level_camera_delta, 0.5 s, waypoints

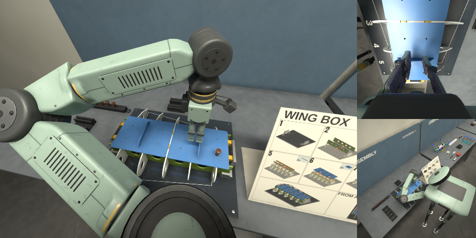R 56 351 253, 1 100 -1, 19 0 98, 28. Base. Head 0 49. Camera 482, 0 75 66, 100 0 0

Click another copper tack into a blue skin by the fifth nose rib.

R328510613501500501500 B500500500
